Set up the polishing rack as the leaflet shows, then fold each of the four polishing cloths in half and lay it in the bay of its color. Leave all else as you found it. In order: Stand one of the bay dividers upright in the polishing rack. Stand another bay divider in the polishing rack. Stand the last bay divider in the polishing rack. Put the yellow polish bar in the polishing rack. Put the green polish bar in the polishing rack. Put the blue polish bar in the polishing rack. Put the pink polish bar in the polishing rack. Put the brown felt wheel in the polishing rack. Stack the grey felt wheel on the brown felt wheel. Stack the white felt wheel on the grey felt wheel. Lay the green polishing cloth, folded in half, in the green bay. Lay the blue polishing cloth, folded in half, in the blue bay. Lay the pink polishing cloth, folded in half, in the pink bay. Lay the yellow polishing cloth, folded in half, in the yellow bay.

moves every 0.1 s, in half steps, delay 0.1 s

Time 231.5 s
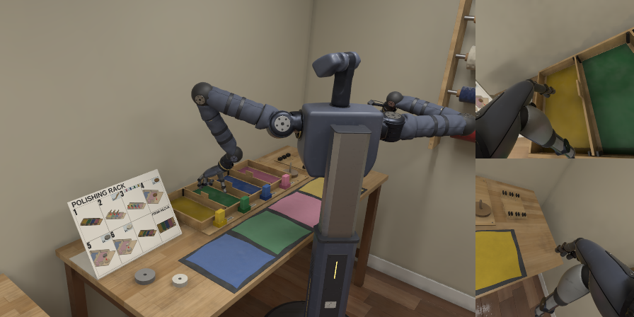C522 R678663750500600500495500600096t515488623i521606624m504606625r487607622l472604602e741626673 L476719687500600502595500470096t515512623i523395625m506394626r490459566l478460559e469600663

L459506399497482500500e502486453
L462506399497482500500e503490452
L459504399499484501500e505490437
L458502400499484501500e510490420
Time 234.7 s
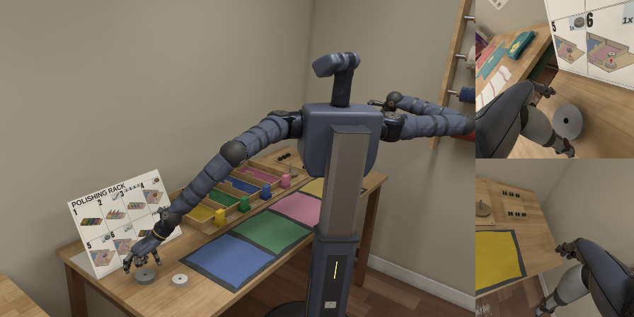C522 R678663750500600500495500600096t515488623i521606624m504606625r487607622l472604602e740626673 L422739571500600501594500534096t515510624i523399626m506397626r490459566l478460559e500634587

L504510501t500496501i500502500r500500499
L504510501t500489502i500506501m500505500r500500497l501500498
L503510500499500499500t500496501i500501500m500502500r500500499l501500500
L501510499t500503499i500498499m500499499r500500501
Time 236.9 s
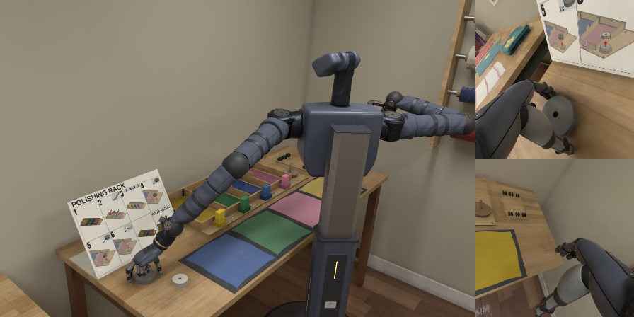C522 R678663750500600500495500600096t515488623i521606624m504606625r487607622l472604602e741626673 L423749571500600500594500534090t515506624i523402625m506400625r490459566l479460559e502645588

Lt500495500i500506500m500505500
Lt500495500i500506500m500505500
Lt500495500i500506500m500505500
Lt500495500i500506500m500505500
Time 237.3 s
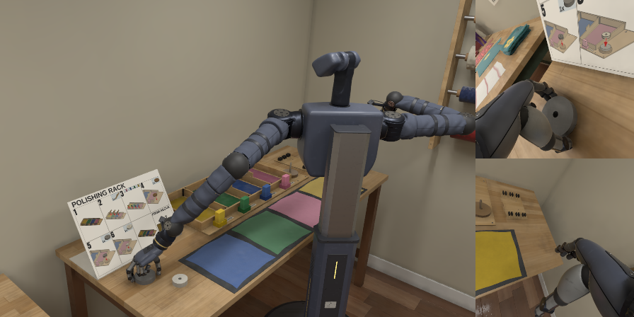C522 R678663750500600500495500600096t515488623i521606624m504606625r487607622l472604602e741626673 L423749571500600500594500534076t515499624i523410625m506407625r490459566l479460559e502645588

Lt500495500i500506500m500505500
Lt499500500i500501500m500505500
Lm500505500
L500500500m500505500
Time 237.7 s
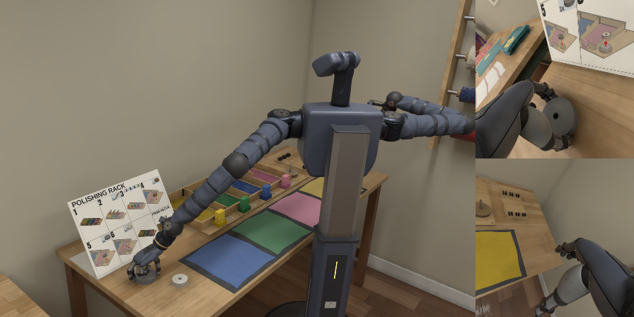C522 R678663750500600500495500600096t515488623i521606624m504606625r487607622l472604602e741626673 L423749571500600500594500534070t515498624i523413625m506413626r490459566l479460559e502645588

Lt500496500i500502500m500501499
Lt501487500i500506500m500503499r500500498l500500499
Lt501479500i500510500m500507499r500500497l500500497
Lt501477499i499511500m500510499
Lt501478499i499513500m500511499r500500497
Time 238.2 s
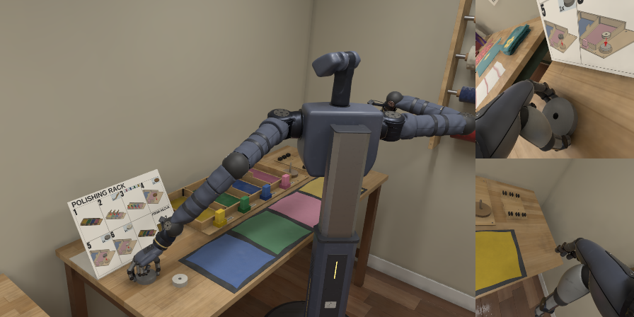C522 R678663750500600500495500600096t515488623i521606624m504606625r487607622l472604602e741626673 L423749571500600500594500534067t515495624i524413625m506414625r490459565l479460558e502645588

Lr500500497l501500498
Ll501499498
Lr500500497l500499498
Ll500500498
Lr500500497l500500498
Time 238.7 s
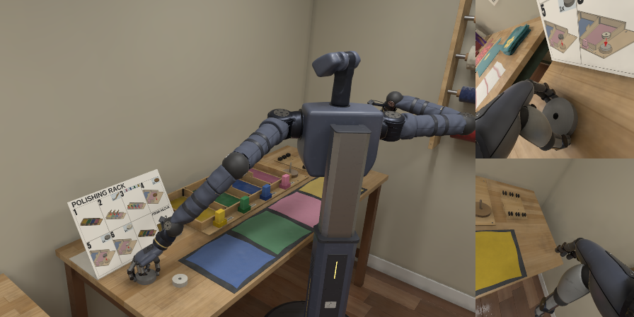C522 R678663750500600500495500600096t515488623i521606624m504606625r487607622l472604602e741626673 L423749571500600500594500534066t515495624i524414625m506414625r490460560l479460554e502645588

hold
Lr499499498l500499498
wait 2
Lr500499499l500499499
hold
L501484499e498482496
L503462500r500499499e498456490
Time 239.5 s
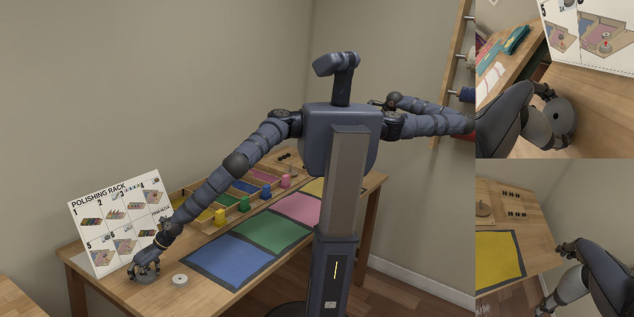C522 R678663750500600500495500600096t515488623i521606624m504606625r487607622l472604602e741626673 L423749571500600500594500535066t515495624i524414625m506414625r490458556l478458551e502643587

L511434512500504500500e498422487
Re500500500 L521414527500508500500e500390492
L531422544500512500500e497392500
L536446559501514499500e495412509
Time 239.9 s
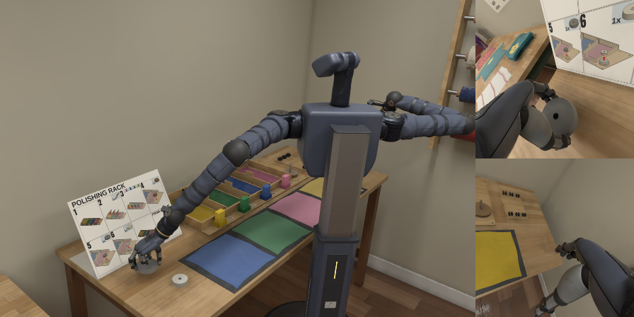C522 R678663750500600500495500600096t515488623i521606624m504606625r487607622l472604602e741626673 L425736573500600499595501532066t515495624i524414625m506414625r490458556l478458551e503629585

L535460569501514499500e494426513
L540470581501516499500e494436516
L546476589501518499500e497448516
L549482595501518499500e498460514
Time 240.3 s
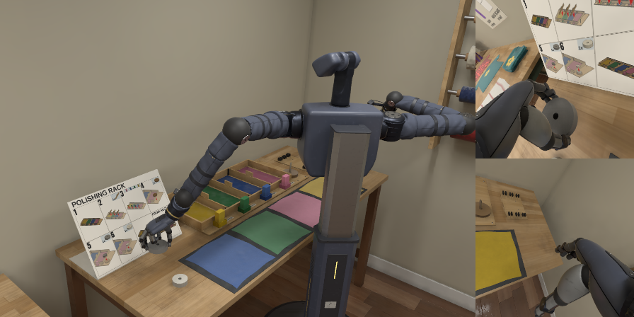C522 R678663750500600500495500600096t515488623i521606624m504606625r487607622l472604602e741626673 L434726588500600499598500521066t515495624i524414625m506414625r490458556l478458551e502612587

L549484595501516501500e495466514
L547484598501516501500e484468521
L544486598501518499500e471468533
L541492595501518499500e468476536
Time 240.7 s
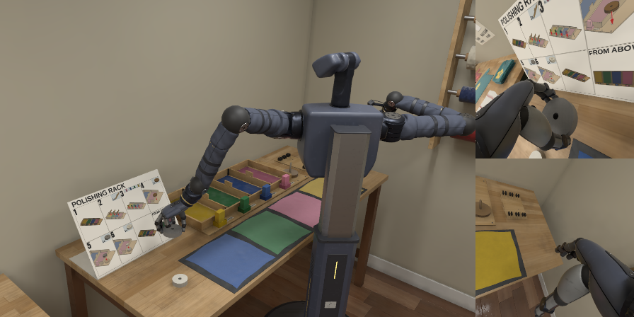C522 R678663750500600500495500600096t515488623i521606624m504606625r487607622l472604602e740626673 L444721610499600499600501508066t515495624i524414626m506415625r490458556l478458551e500603591

L539494594501518499500
L539496597500518500500
L540498600500516500500
L540498600501516499500
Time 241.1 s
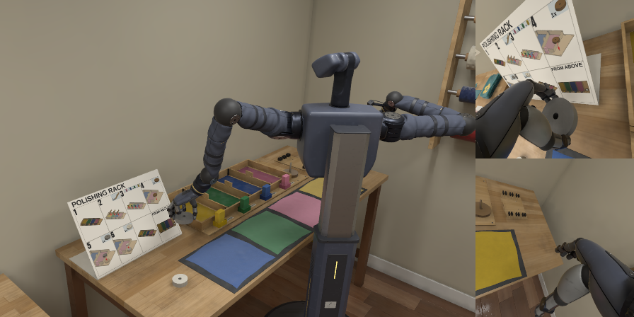C522 R678663750500600500495500600096t515488623i521606624m504606625r487607622l472604602e740626673 L453720631500600499600500494066t515495624i524415626m506415625r490458556l478458551e493600598

L540496600501518499500e457510542
L541496598500518500500e454514545
L542498597500518500500
L542498597500516500500
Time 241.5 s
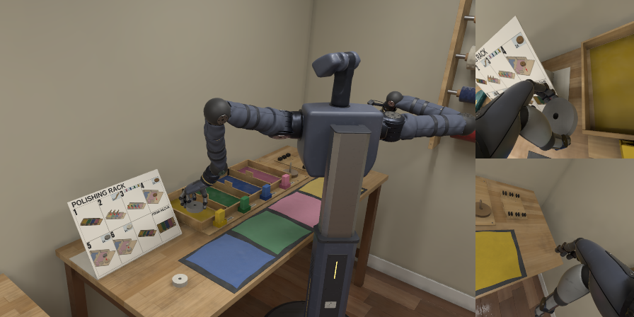C522 R678663750500600500495500600096t515488623i521606624m504606625r487607622l472604602e741626673 L463719656500600500598500479066t515495624i524415626m506415625r490458556l478458551e482604610

L544500595500516500500
L544502595501518499500
L544500595501518499500
L544498595500518500500
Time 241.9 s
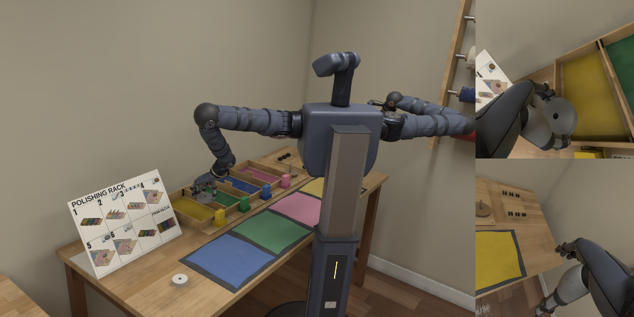C522 R678663750500600500495500600096t515488623i521606624m504606625r487607622l472604602e741626673 L472719675500600500595500468065t515495624i524415626m506415625r490458556l478458551e474611619

L545498594500518500500
L550500591500516500500
L548500578500514500500
L528500544
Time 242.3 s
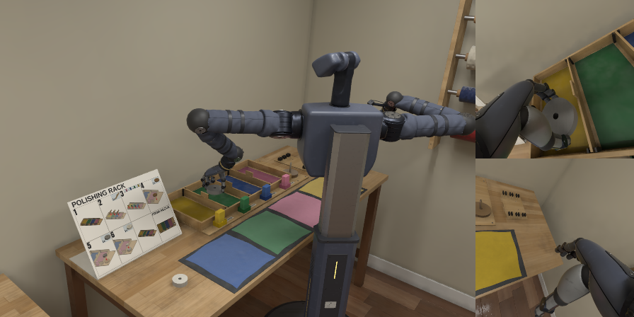C522 R678663750500600500495500600096t515488623i521606624m504606625r487607622l472604602e741626673 L483719698500600499589500455065t515495624i524415626m506415625r490458556l478458551e466623638

L508500512
hold
hold
L499500499
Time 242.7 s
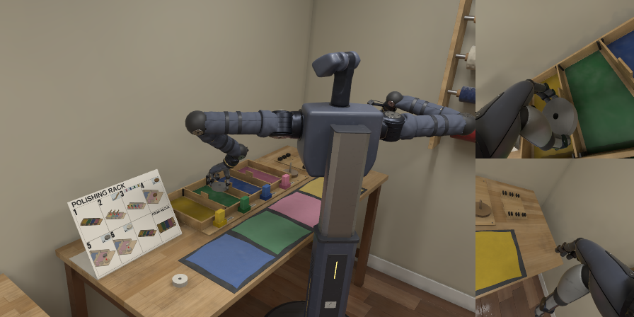C522 R678663750500600500495500600096t515488623i521606624m504606625r487607622l472604602e741626673 L486719702500600500588500453065t515495624i524415626m506415625r490458556l478458551e465624640

L499500501500502500500
L499500501
L499500499
hold
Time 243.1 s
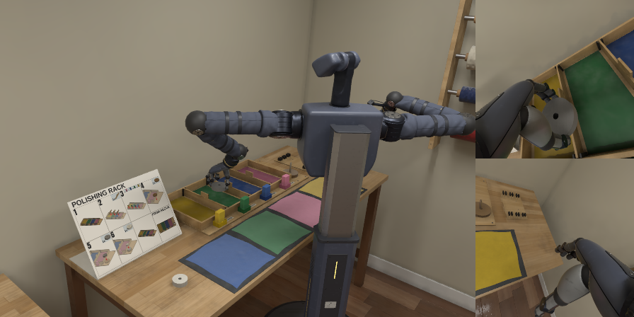C522 R678663750500600500495500600096t515488623i521606624m504606625r487607622l472604602e741626673 L485719702500600499588500452065t515495624i524415626m506415625r490458556l478458551e465624640

hold
hold
L526504540500506500500
L551506581500512500500
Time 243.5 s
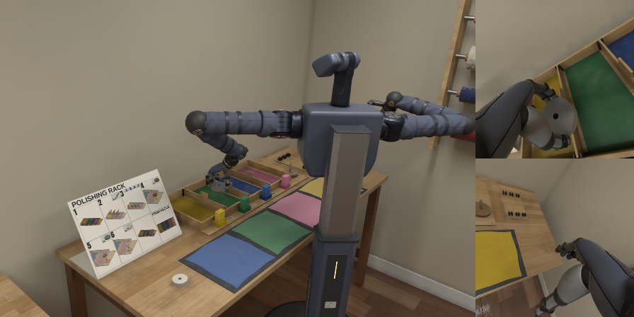C522 R678663750500600500495500600096t515488623i521606624m504606625r487607622l472604602e741626673 L485719702500600500588500452065t515495624i524415626m506415625r490458556l478458551e465624640

L561504600500516500500
L564502600500518500500
L565500593500518500500
L566496586503518500500
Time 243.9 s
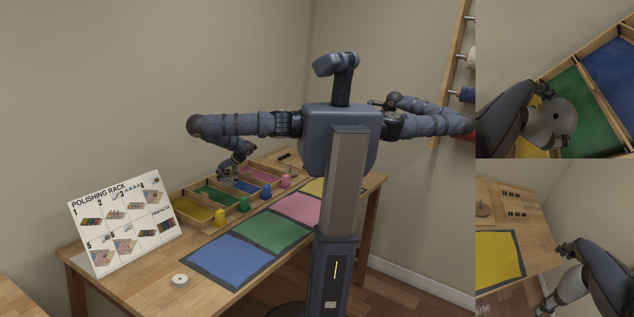C522 R678663750500600500495500600096t515488623i521606624m504606625r487607622l472604602e741626673 L499720724500600499581500441065t515495624i524415626m506415625r490458556l478458551e465636666

L567494581503516500500e522526592
L567496578500516500500e528520592
L568498580500518500500e533518586
L570498578500518500500e537518581
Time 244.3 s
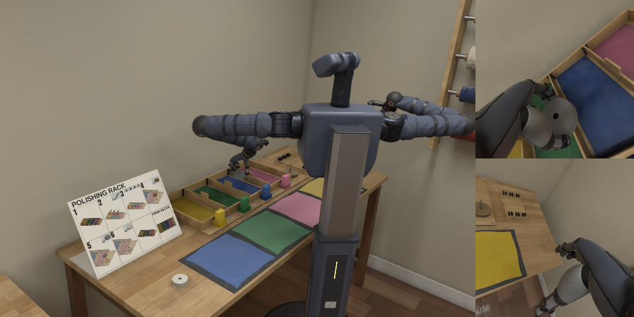C522 R678663750500600500495500600096t515488623i521606624m504606625r487607622l472604602e741626673 L514719742500600500573500431065t515495624i524415626m506415625r490458556l478458551e471641686

L567496578500518500500e541514577
L565494580500518500500e544512574
L570496578501516499500e549510571
L575500578501516499500e556512569
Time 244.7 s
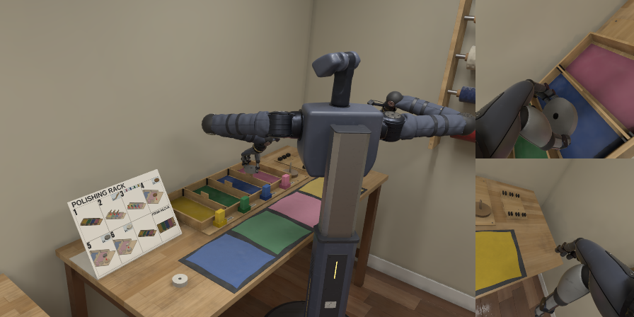C522 R678663750500600500495500600096t515488623i521606624m504606625r487607622l472604602e740626673 L527719758500600499564500423065t515495624i524415626m506415625r490458556l478458551e478643699

L574502577501518501500e559510566
L572502575501518501500e559510560
L576500574501518499500e563508556
L579500573501518499500e568506553
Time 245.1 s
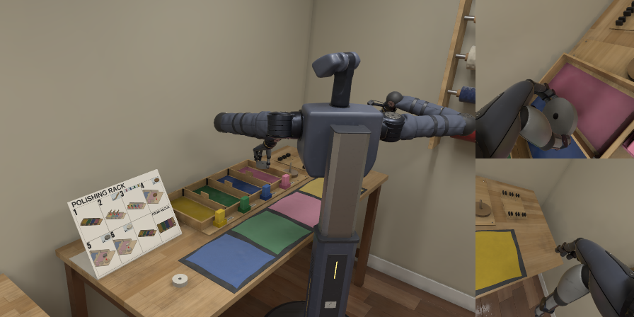C522 R678663750500600500495500600096t515488623i521606624m504606625r487607622l472604602e740627673 L544719775500600499553500415065t515495624i524415626m506415625r490458556l478458551e491646714

L576500571501516499500t502478499i498511499m501510499e572506548
L576500568503516500500e573506544
L582498568501512501500
L586498569500508500500
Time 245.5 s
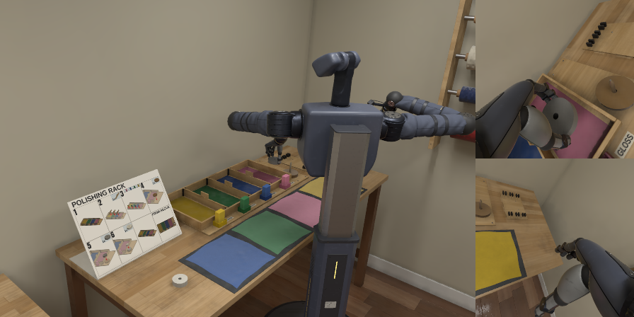C522 R678663750500600500495500600096t515488623i521606624m504606625r487607622l472604602e741626673 L561720791500600500542500409065t516495625i524415625m506415626r490458556l478458551e507647725

L585506570501504499500
L579516565
L559524548
L537528525e561512506
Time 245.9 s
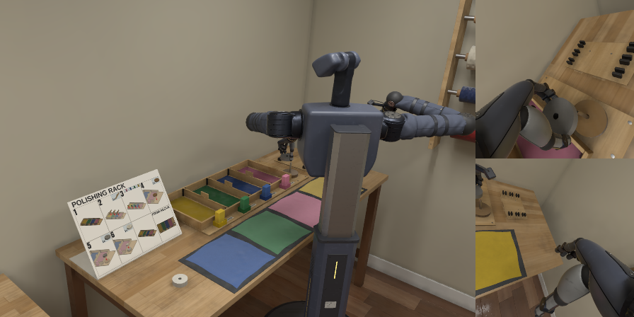C522 R678663750500600500495500600096t515488623i521606624m504606625r487607622l472604602e741626673 L580721807500600499538499408065t516495625i524415625m506415626r490458556l478458551e529650733

L515518511
hold
L496502499
hold
